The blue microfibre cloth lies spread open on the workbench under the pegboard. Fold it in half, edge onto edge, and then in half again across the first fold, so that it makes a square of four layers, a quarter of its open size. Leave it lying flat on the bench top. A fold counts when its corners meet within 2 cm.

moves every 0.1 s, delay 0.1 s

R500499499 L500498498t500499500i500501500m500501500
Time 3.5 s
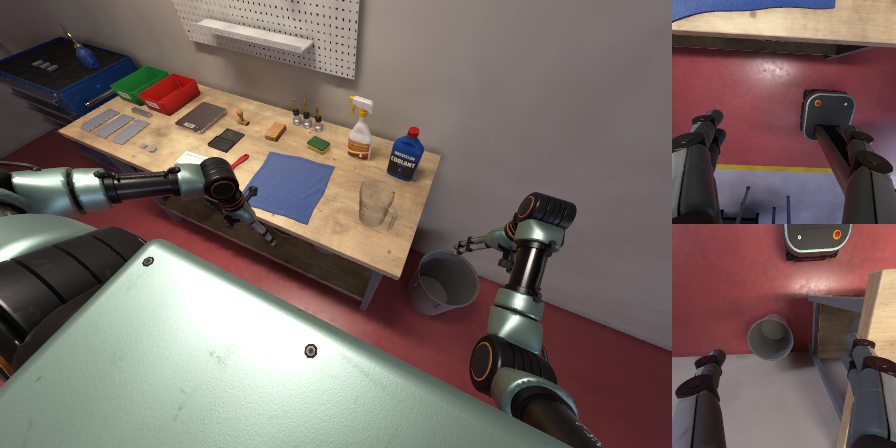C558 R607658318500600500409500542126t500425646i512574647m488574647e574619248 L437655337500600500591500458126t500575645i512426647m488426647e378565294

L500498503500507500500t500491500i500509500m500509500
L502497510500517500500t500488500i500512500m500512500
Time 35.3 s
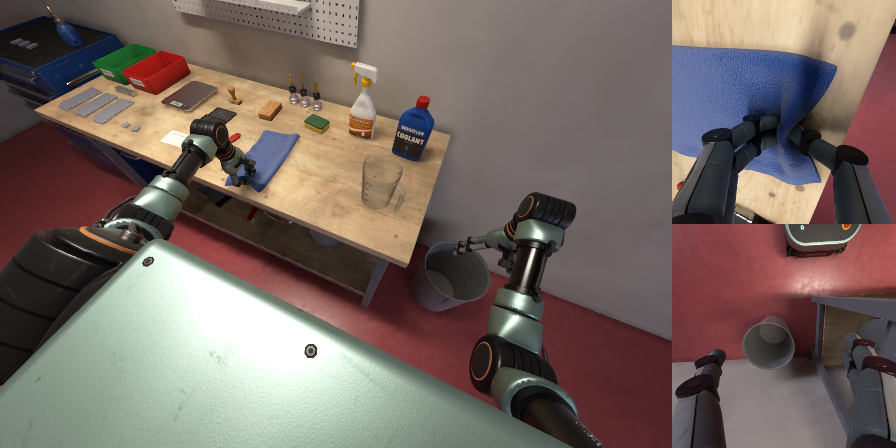C558 R607658318500600500409500542126t500425646i512574647m488574647e574619248 L421659397508597523468524408008t500512642i512487644m488487645e404601305

Li500503500
hold
Lt500496499i500504499m500504499
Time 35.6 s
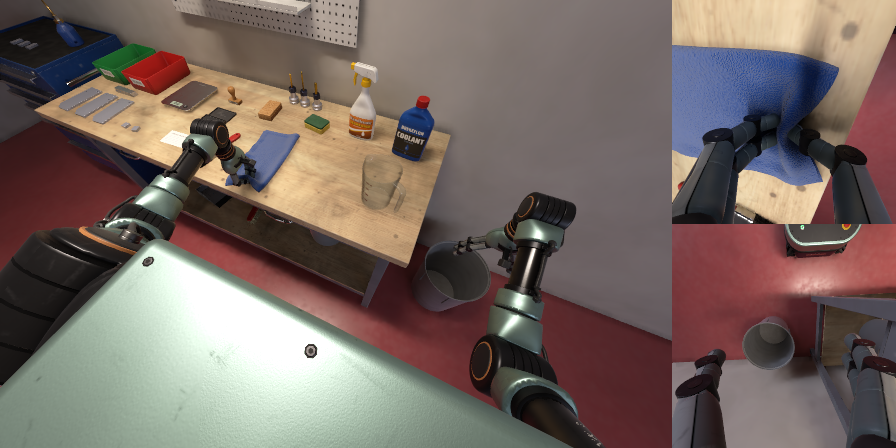C558 R607658318500600500409500542126t500425646i512574647m488574647e574619248 L421659397507597523468524408007t500511643i512487645m488487645e404601305

Lm500505499
Lt500496499i500505499
hold
Lt500495499
Lm500505499
hold
L501491501502500501500i500505498m500506498
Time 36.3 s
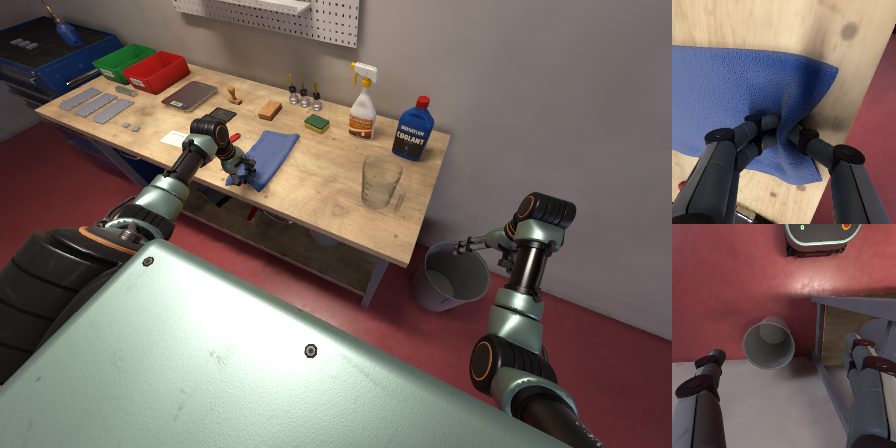C558 R607658318500600500409500542126t500425646i512574647m488574647e574619248 L421659397508597523468524408006t500511643i512488645m488488645e404601305

L503478504505500502500t500494498
L504468509508501503500i500506498
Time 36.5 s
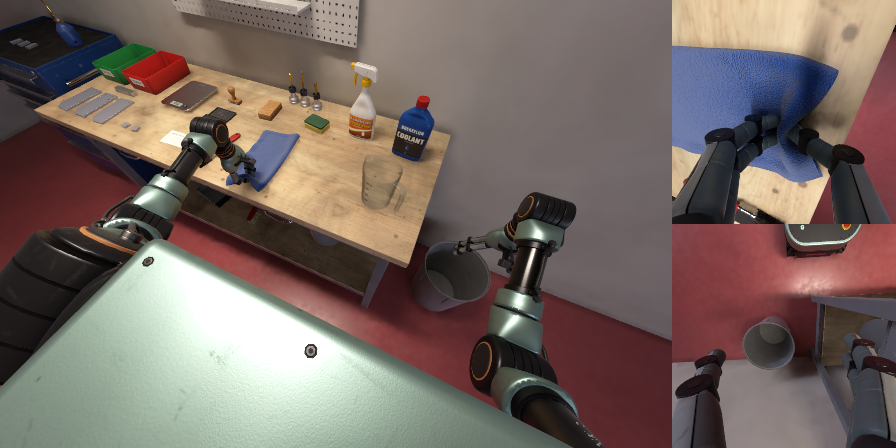C558 R607658318500600500409500542126t500425646i512574647m488574647e574619248 L421656397506597525468526409006t500511643i512488645m488488646e404600304

L506465513509501504500m500506498
L509467519509501504500
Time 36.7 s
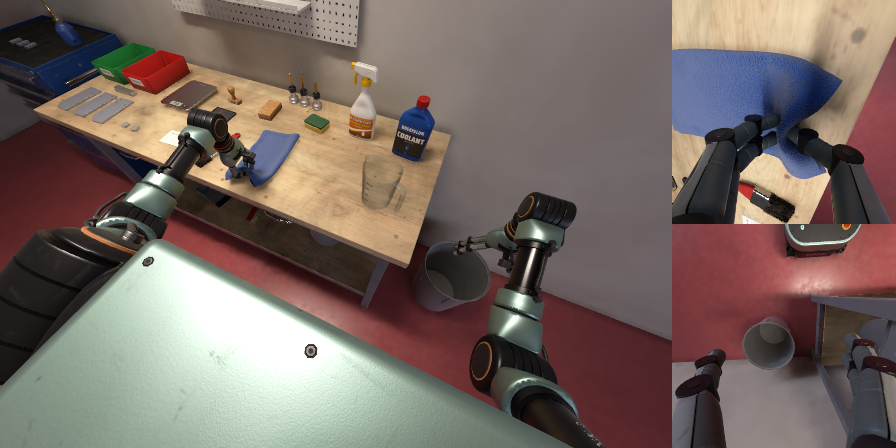C558 R607658318500600500409500542126t500425646i512574647m488574647e575619248 L422649400504595531466530411006t500510643i512488645m488488646e402599304

L511472524508501504500
L512476528509501504500m500507498
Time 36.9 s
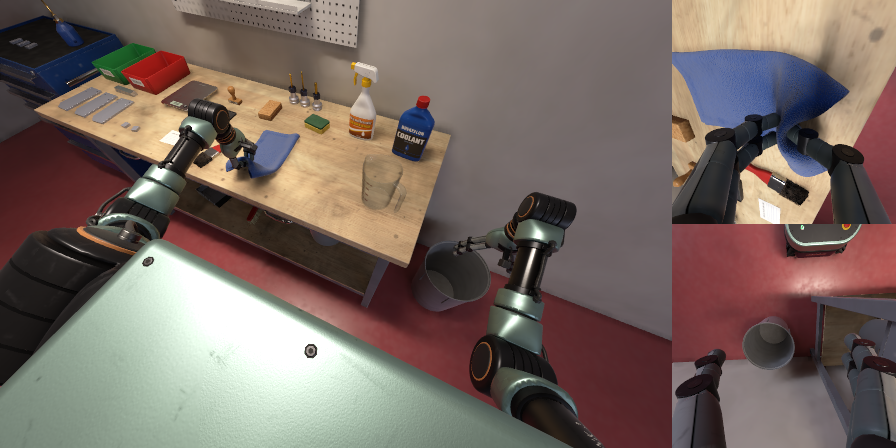C558 R607658318500600500409500542126t500425646i512574647m488574647e575619248 L424643406502593537465535413006t500510643i512488645m488488646e403598306

L512482530509501504500t500494498
L513487532509501504500
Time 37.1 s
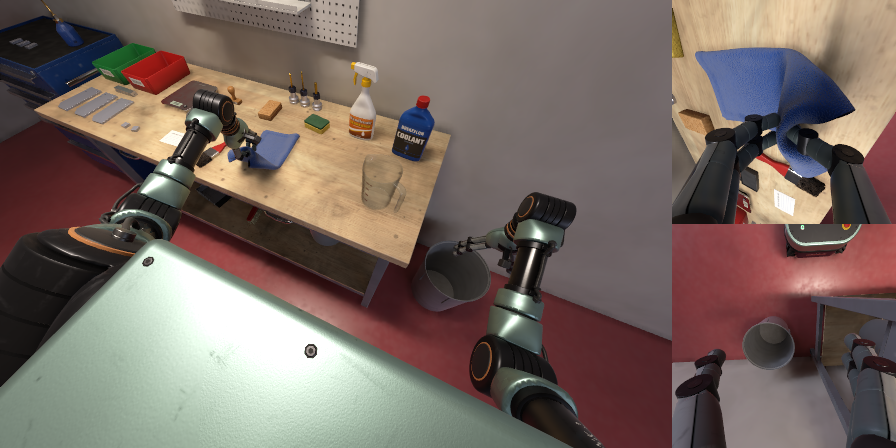C558 R607658318500600500409500542126t500425646i512574647m488574647e574619248 L426638412499590543463540416005t500510643i512488645m488488646e407599309

L513493533509501504500
L513500533509501504500i500507498
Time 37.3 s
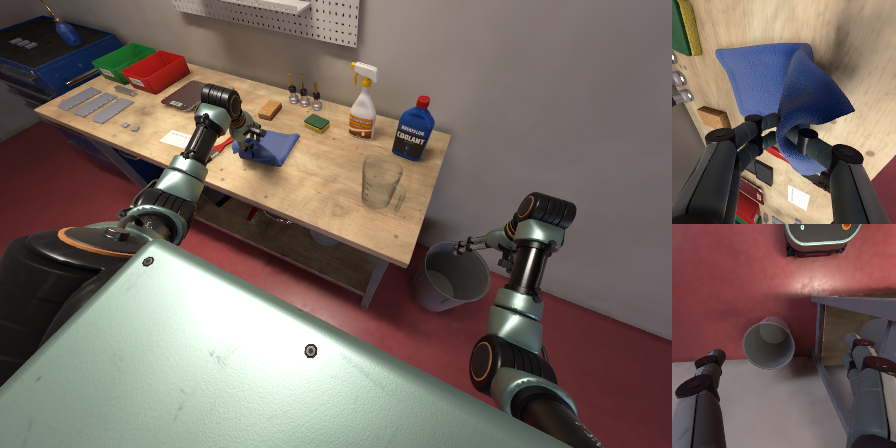C558 R607658318500600500409500542126t500425646i512574647m488574647e574619248 L429636420497587548461544419005t500510643i512488646m488488646e414600313

L513506532509501504500
L512514530509501504500t500494498
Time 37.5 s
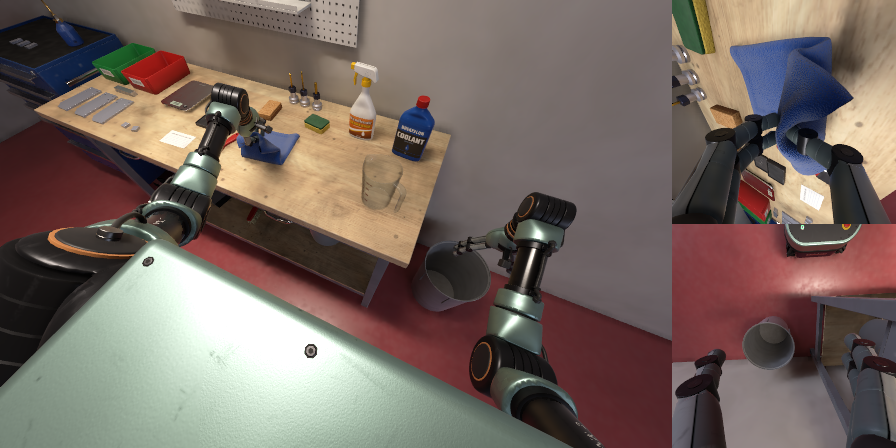C558 R607658318500600500409500542126t500425646i512574647m488574647e574619248 L431637428495584554459547422005t500510643i512488646m488488646e421600317

L511522527509501504500m500508497
L509524520508501503500
